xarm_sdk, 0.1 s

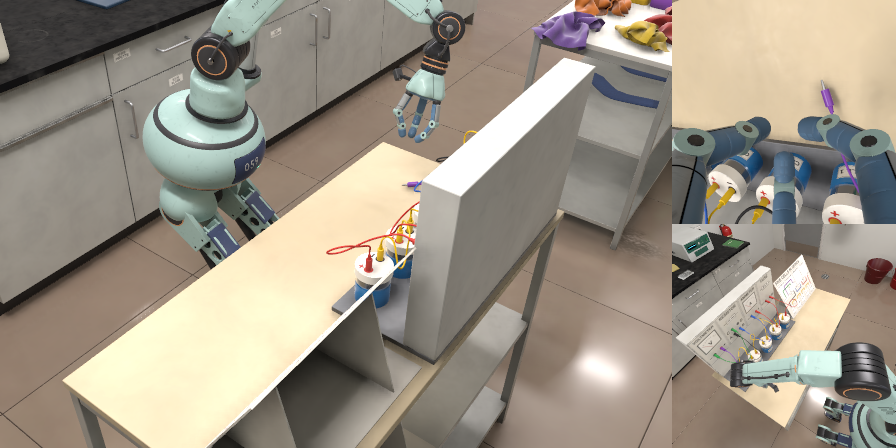R 486 20 154, -9 -38 -92, 71 62 -33, 26, tips 0 -21 147, 18 11 147, -18 11 147. Base. Camera 994 -1332 984, -36 70 -61, 88 48 2
arm.set_servo_cartesian([486.0, 20.0, 153.5, -160.2, 12.5, 135.7])
arm.set_gripper_position(157)
arm.move_thumb(0.0, -20.9, 146.7)
arm.move_index(18.2, 10.8, 146.8)
arm.move_middle(-18.3, 10.9, 147.2)
base.move(0.0, 0.0, 0.0)

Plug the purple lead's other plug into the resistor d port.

arm.set_servo_cartesian([484.2, 18.0, 140.2, -161.5, 10.4, 127.5])
arm.set_gripper_position(158)
arm.move_thumb(0.0, -21.3, 146.8)
arm.move_index(18.1, 10.9, 146.8)
arm.move_middle(-18.2, 10.9, 147.2)
